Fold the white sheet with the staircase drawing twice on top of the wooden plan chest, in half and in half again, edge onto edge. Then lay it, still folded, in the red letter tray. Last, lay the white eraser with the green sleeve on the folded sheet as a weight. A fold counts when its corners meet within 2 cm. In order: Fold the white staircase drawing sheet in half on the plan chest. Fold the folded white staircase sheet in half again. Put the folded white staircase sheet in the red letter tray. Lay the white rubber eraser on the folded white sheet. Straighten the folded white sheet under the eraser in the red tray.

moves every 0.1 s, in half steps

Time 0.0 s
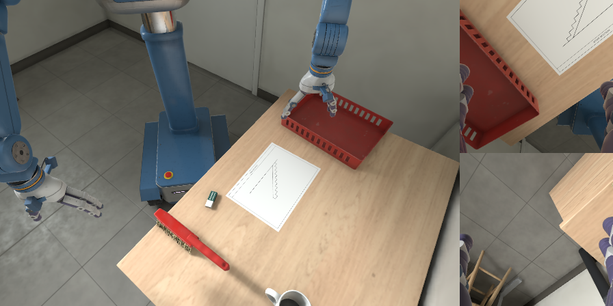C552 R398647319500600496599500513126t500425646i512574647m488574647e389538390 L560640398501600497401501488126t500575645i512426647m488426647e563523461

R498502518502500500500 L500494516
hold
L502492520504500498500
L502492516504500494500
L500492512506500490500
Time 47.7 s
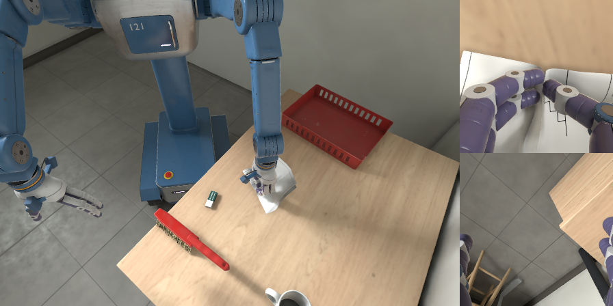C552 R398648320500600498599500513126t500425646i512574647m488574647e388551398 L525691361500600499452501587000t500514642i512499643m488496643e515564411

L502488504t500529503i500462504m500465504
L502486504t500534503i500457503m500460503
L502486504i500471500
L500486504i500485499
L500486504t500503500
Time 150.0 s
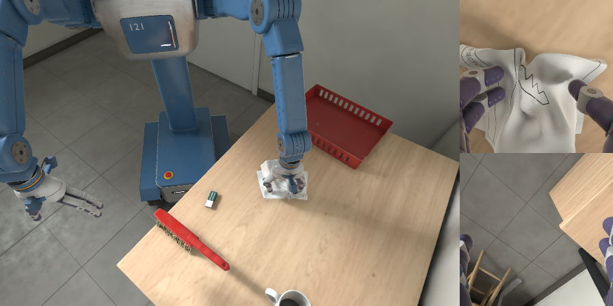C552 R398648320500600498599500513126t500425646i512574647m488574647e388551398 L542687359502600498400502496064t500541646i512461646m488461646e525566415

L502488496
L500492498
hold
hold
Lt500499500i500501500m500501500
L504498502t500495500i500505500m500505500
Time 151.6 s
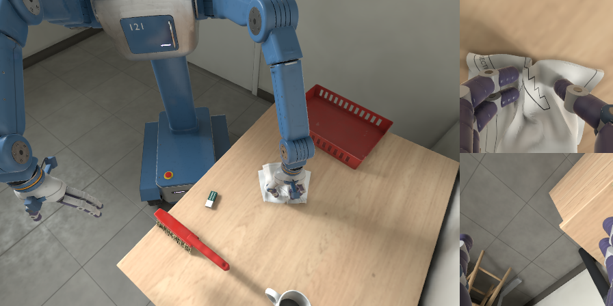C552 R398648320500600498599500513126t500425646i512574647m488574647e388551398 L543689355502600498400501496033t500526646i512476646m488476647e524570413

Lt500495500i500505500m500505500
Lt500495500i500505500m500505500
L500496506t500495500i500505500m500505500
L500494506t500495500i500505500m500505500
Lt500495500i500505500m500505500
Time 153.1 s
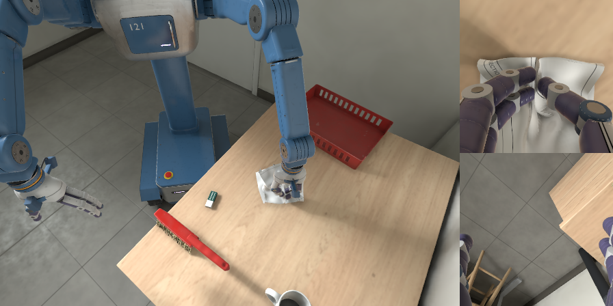C552 R398648320500600498599500513126t500425646i512574647m488574647e388551398 L543688355502600498400501496000t500510648i512493648m488493649e525569413

Lt500491497i500505498m500506497
Lt500486494i500508496m500508496
Lt500482492i500510494m500511494
Lt500483492
hold
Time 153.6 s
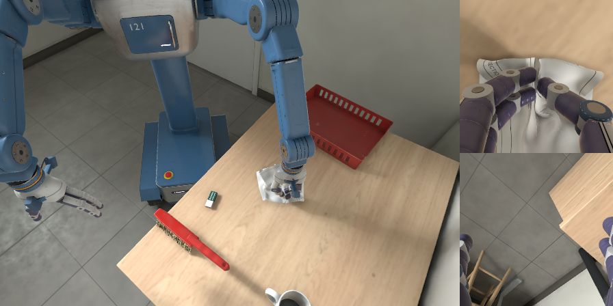C552 R398648320500600498599500513126t500425646i512574647m488574647e388551398 L543688355501600498400501496000t500509647i512493648m488494648e525569413

hold
hold
L502486504500500494500
L502474504500500488500
L502466506502498478500
L504464508502498470500
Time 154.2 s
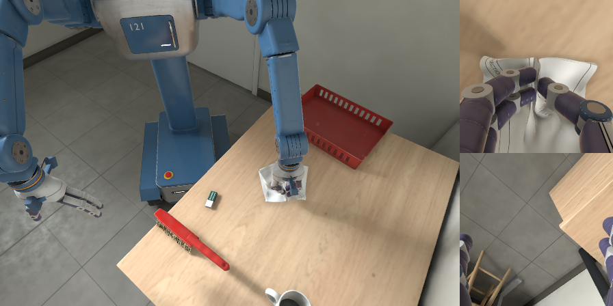C552 R398648320500600498599500513126t500425646i512574647m488574647e388551398 L544683355512599499401512496000t500509647i512493647m488494648e522565413

L506462506501498464500
L508464506501500462500
L510468506501500460500
L514468504501498458500
L514474506501498460500
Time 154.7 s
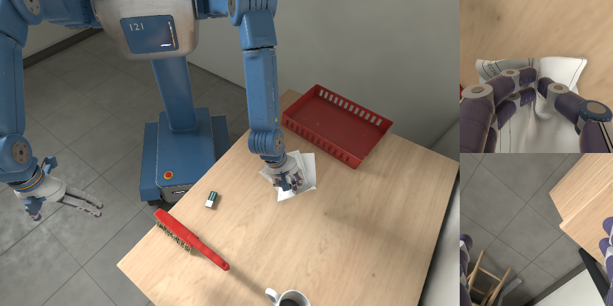C552 R398648320500600498599500513126t500425646i512574647m488574647e388551398 L547675355546589500411546496000t500509647i512493647m488494648e512560411

L516478506501498458500
L516482506501498458500
L516484504501500458500
L514488504501500460500
L514490506501500460500
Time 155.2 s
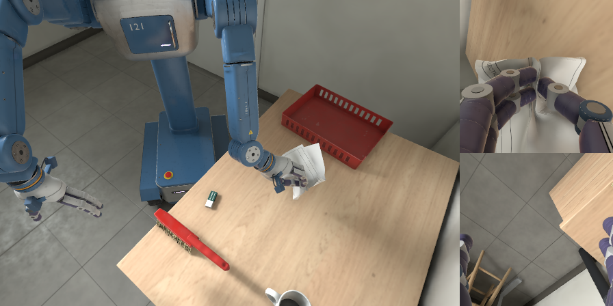C552 R398648320500600498599500513126t500425646i512574647m488574647e388551398 L552670355575566502434575496000t500509647i512493647m488494648e502564407

L514494506501498458500
L514498506501498458500
L512500506499500460500
L510500506501500460500
L508500504501500460500
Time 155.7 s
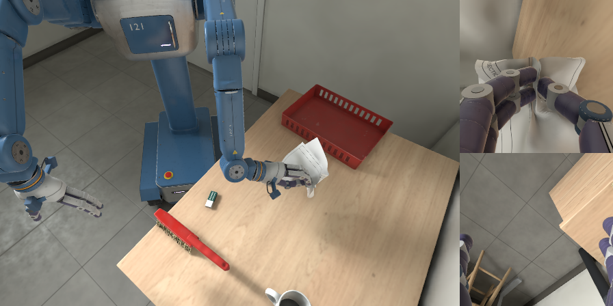C552 R398648320500600498599500513126t500425646i512574647m488574647e388551398 L556670356594535504465594497000t500509647i512493647m488494648e497579403

L508502506501500462500
L504500506500500476500
hold
L500496504500502498500
hold
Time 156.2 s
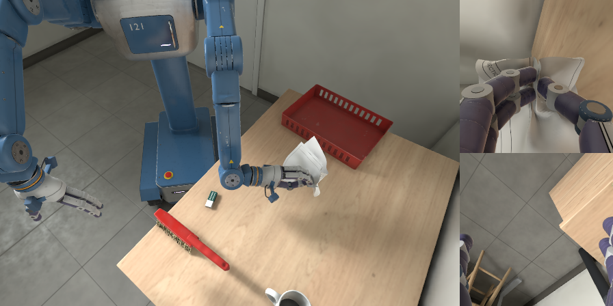C552 R398648320500600498599500513126t500425646i512574647m488574647e388551398 L557670356598521504479598497000t500509647i512493647m488494648e496589403

hold
hold
hold
hold
L494508504500500502500
L488520504500500504500
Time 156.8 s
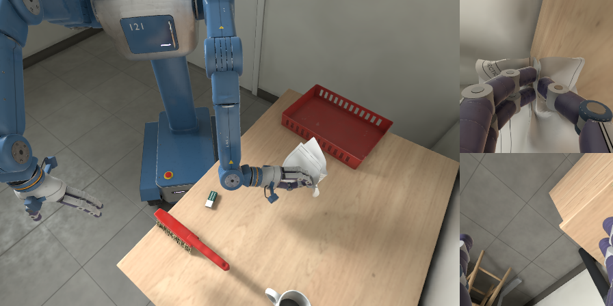C552 R398648320500600498599500513126t500425646i512574647m488574647e388551398 L556671356597522504478597498000t500509647i512493647m488494648e496589403

L480526504500500506500
L476526502498500510500
L472522502498500512500
L468518503498500514500
L462518503500500516500
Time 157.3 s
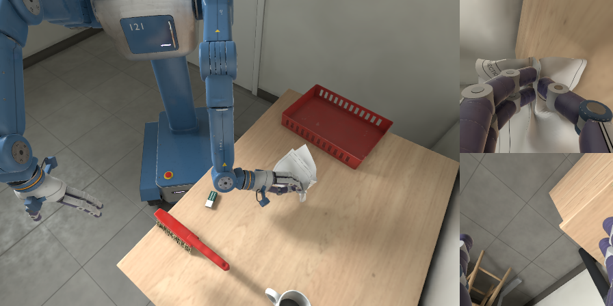C552 R398648320500600498599500513126t500425646i512574647m488574647e388551398 L549679355595532504468595497000t500509647i512493647m488494648e492592403

L460518503500502518500
L462520505498502522500
L462520503498500524500
L464520503498500524500
L466520503498500524500
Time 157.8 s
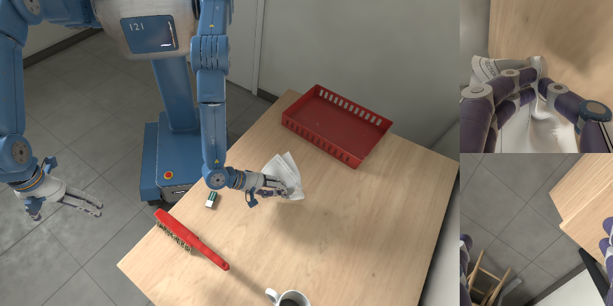C552 R398648320500600498599500513126t500425646i512574647m488574647e388551398 L539685355587549502451587497000t500509647i512493647m488493648e488588403

L468518503498500528500
L472518502498500530500
L478516502498500530500
L484514504498500530500
L488510504498500528500
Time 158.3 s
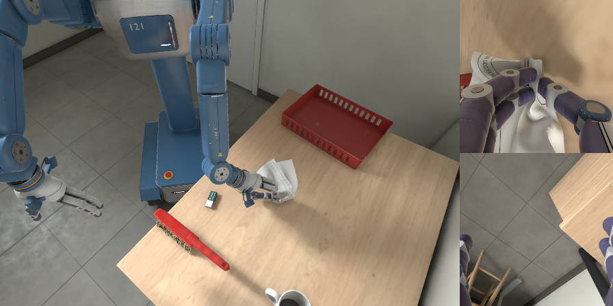C552 R398647320500600498599500513126t500425646i512574647m488574647e388551398 L532690354571570502430571496000t500508647i512493647m488492648e488581403

L492508504498500524500
L496506504
L500504504500500506500
L500502506
L500500506
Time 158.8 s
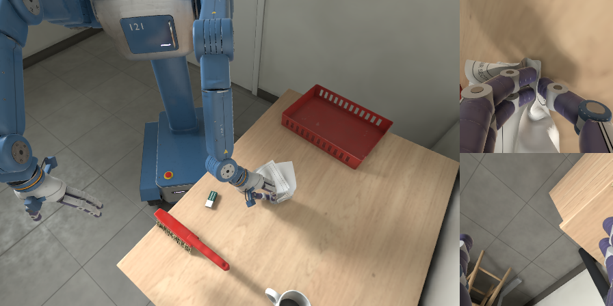C552 R398648320500600498599500513126t500425646i512574647m488574647e388551398 L531691354565576502424565496000t500508647i512493647m488492648e491578403

hold
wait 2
L510466506498498508500
L516434508498496518500
L518420506496494526500
L514430506496490530500
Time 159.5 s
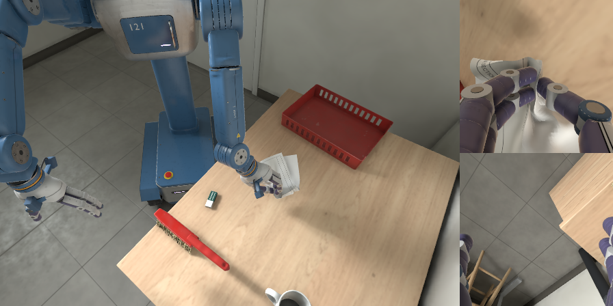C552 R398648320500600498599500513126t500425646i512574647m488574647e388551398 L533681355555583502417555493000t500508647i512493647m488493648e495566406

L510444504497490534500
L506460504497490536500
L504466504495488536500
L502468504495488536500
L500470502495488536500
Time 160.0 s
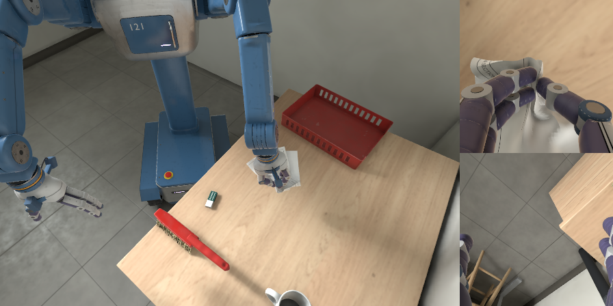C552 R398648320500600498599500513126t500425646i512574647m488574647e388551398 L533669354522597502404522481000t500508647i512493647m488493648e509554413

L498474500495488536500
L496480498493488536500
L496486498489488536500
L496490496487488534500
L494492496487488534500
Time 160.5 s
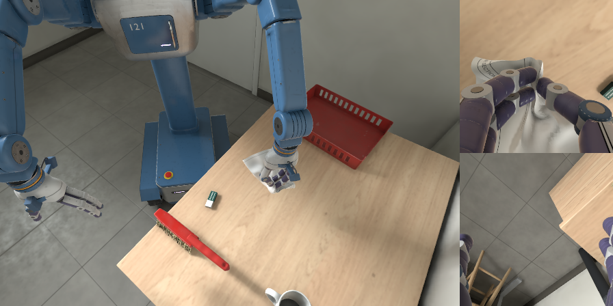C552 R398648320500600498599500513126t500425646i512574647m488574647e388551398 L531666352493600494405491471000t500508647i512493647m488493648e522552419

L490494494489488534500
L490496492489488534500
L490498492487488534500
L490496492487486534500
L490498492487486534500
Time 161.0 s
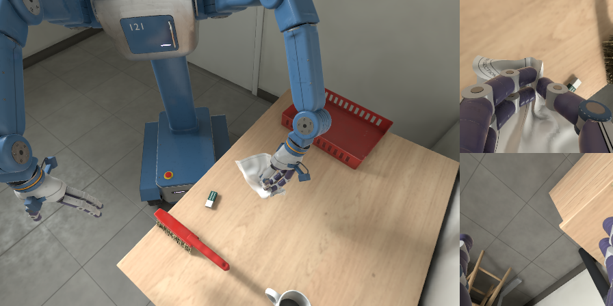C552 R398648320500600498599500513126t500425646i512574647m488574647e388551398 L527665348461590479418456463000t500508647i512493647m488493648e531556422

L488500492487488534500
L490500494485490532500
L492502494481490534500
L494502494479492532500
L494504496479492532500
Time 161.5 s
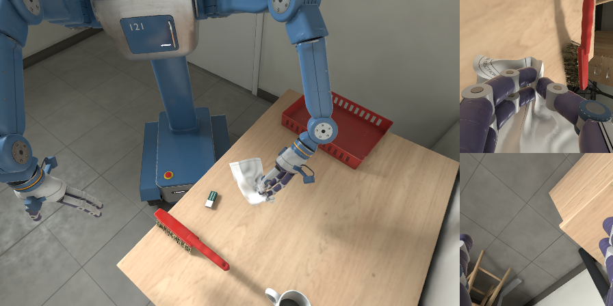C552 R398648320500600498599500513126t500425646i512574647m488574647e388551398 L524665345439570462439428467000t500507647i512493647m488493648e538564424

L492504494479492532500
L494504494479492532500
L492504494479492532500
L494504494479492532500
L492504494479492532500
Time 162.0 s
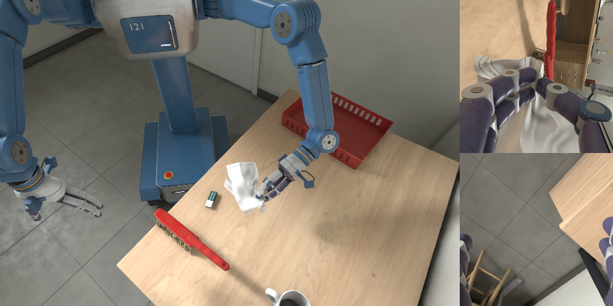C552 R398648320500600498599500513126t500425646i512574647m488574647e388551398 L522666342427544448462410478000t500507647i512493647m488492648e541577422

L490506494479492532500
L490506494479494532500
L490504496480494530500
L494502500488496518500
hold
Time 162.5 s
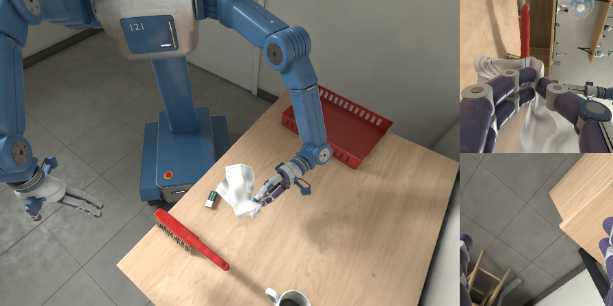C552 R398648320500600498599500513126t500425646i512574647m488574647e388551398 L520668339422514439488401493000t500507646i512493647m488492648e538593418

hold
L500496506500498500500
hold
hold
L504514508
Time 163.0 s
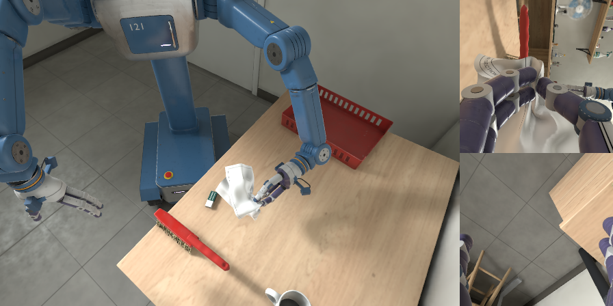C552 R398648320500600498599500513126t500425646i512574647m488574647e388551398 L520667339422514439488401493000t500507646i512493647m488492648e538593418

L508530512
L514536518
L520530522
L526522526502498498500
L530516530506498494500
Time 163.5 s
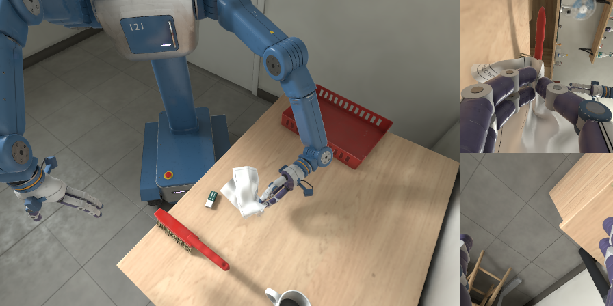C552 R398648320500600498599500513126t500425646i512574647m488574647e388551398 L524676343422514439488401493000t500507646i512493647m488493648e538602420

L535514531508498488500
L537514533510500484500
L537516533514500482500
L537516531518500478500
L534516529520500476500
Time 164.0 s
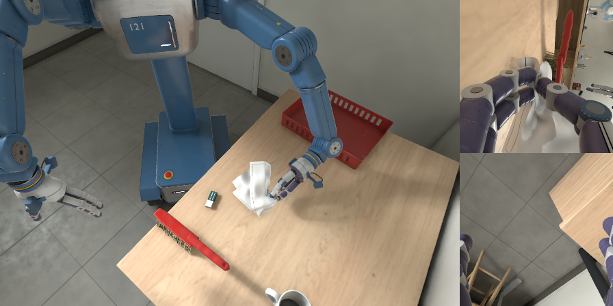C552 R398648320500600498599500513126t500425646i512574647m488574647e388551398 L534681350426531441474405482000t500507647i512492648m488493648e544597424

L532518529522500474500
L530520530522498472500
L528518526520498472500
L524516522522500472500
L520516520524500472500
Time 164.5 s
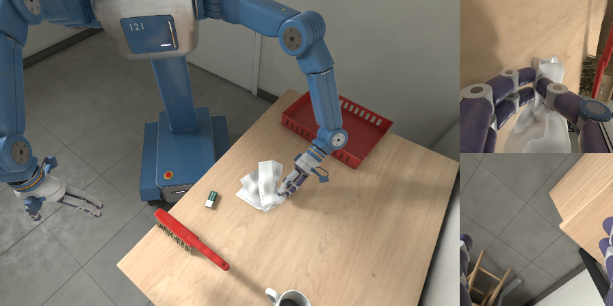C552 R398648320500600498599500513126t500425646i512574647m488574647e388551398 L543688356438561450451421463000t500507647i512492648m488492648e548588427

L518514518526500470500
L514508516524498470500
L508504510514498480500
L504500506506500492500
hold
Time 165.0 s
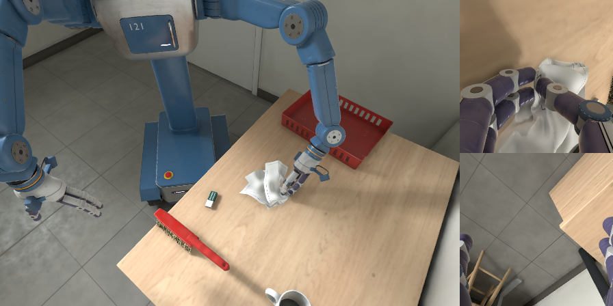C552 R398648320500600498599500513126t500425646i512574647m488574647e388551398 L545691358450576459440435454000t500507647i512492648m488492648e548580427

hold
hold
hold
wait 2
L500496504502500496500t500489495i500508496m500509496
L500494504504500492500t500507499i500492499m500493499
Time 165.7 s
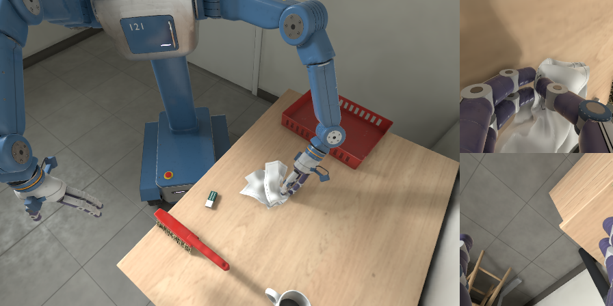C552 R398648320500600498599500513126t500425646i512574647m488574647e388551398 L545691358450576459439436454000t500507647i512492648m488492648e547580427

L502492506508498490500t500525500i500477500m500475500
L506490506510498490500t500531500i500472500m500470499
L514488506508500488500t500528499i500475499m500475499
L522488508508500488500t500514499m500485499
L532490509510498488500i500490499m500489499
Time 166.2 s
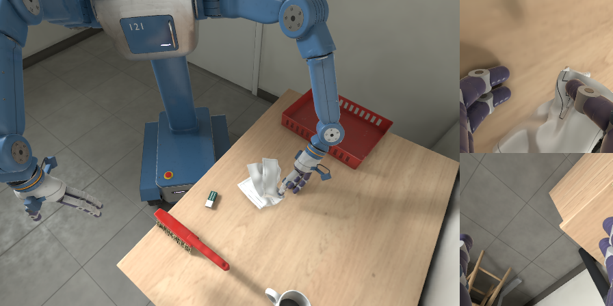C552 R398648320500600498599500513126t500425646i512574647m488574647e388551398 L548689359458584465433446449059t500540646i512463647m488464647e547576428

L538486507510498488500i500493499m500491499
L540476503510500486500i500498500
L538464503512500484500i500501500m500499500
L528450504514500482500m500503501
L520438502518498478500
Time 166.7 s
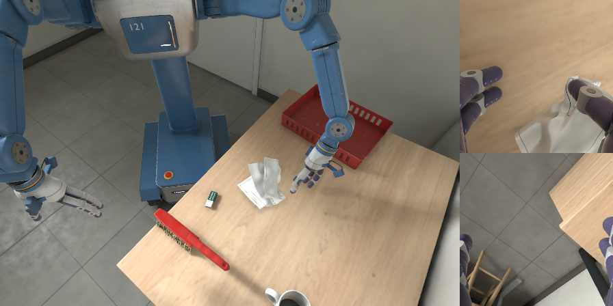C552 R398648320500600498599500513126t500425646i512574647m488574647e388551398 L557682359469592474427460444065t500541646i512459646m488457646e547571429

L510430502520498476500
L502432506520502476500
L496450508516514480500
L490474512510526484500
L490486512506532488500
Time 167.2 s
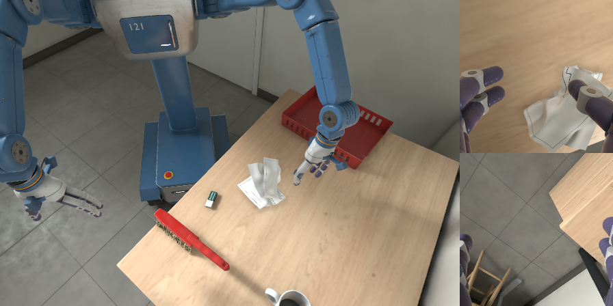C552 R398648320500600498599500513126t500425646i512574647m488574647e388551398 L558669359485598487419481445064t500541646i512460646m488460647e542559429

L490488512504534490500
L488488514504536490500
L488488514504536490500
L490488512506534490500
L488490512506534490500
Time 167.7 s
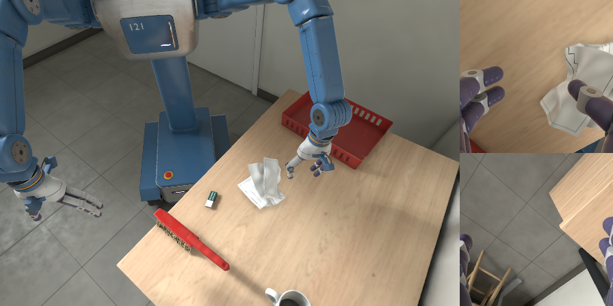C552 R398648320500600498599500513126t500425646i512574647m488574647e388551398 L555667361492600495403492477064t500541646i512460646m488460647e538556427

L488492514504534490500
L490492514502534492500
L492492514502534494500
L492494512500536496500
L492496514500536498500
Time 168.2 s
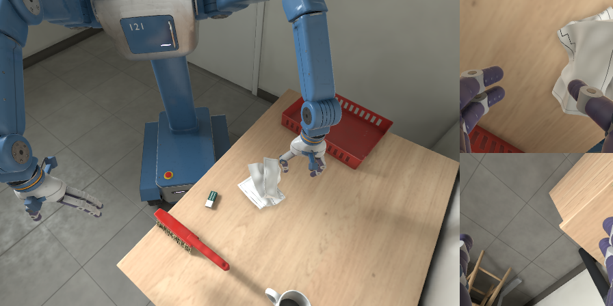C552 R398648320500600498599500513126t500425646i512574647m488574647e388551398 L552665363498600499401498510064t500541646i512460646m488460647e535553427

L494496514500536498500
L494496514500536498500
L492496514500536498500
L492496514500534498500
L492498514500536498500
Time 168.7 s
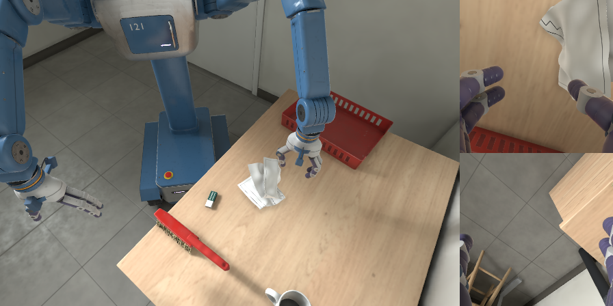C552 R398648320500600498599500513126t500425646i512574647m488574647e388551398 L550665365499600499409499542064t500541646i512460646m488460647e535551428

L492498514500536498500
L492498514500536498500
L492498514500536498500
L492496514500536498500
L492496514500536498500
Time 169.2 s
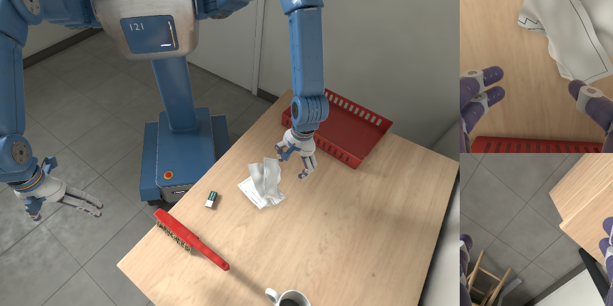C552 R398648320500600498599500513126t500425646i512574647m488574647e388551398 L547665367500600499429501571064t500541646i512460646m488460647e534549429

L494498514500536498500
L494498514500536498500
L494498514500532498500
L496498510500520498500
hold
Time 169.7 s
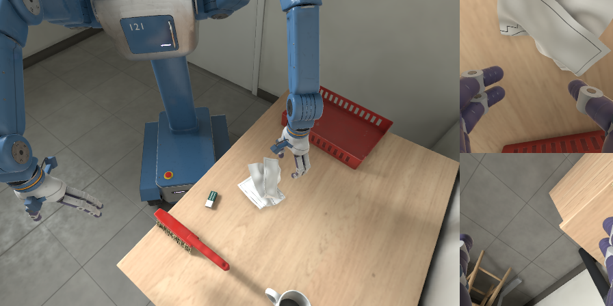C552 R398648320500600498599500513126t500425646i512574647m488574647e388551398 L545666369501600498453502588064t500541646i512460646m488460647e534548430

hold
hold
L500496512500482498500t500488500i500512501m500512500
L496494516498468494500
L496494516496462492500t500497499i500502500m500502499
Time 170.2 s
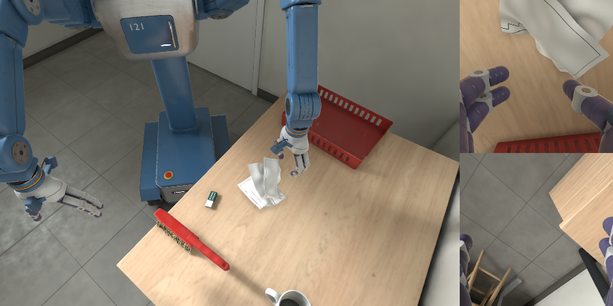C552 R398648320500600498599500513126t500425646i512574647m488574647e388551398 L545665369502600498446503584053t500535646i512465647m488465647e534547430

L496496516496462494500t500487497i500510498m500510498
L496496516496462494500t500494499i500505499m500505499
L496496516496462494500t500485497i500513498m500513498
L494496516496462494500t500504502i500499501m500499501
L494496518496462494500t500506502
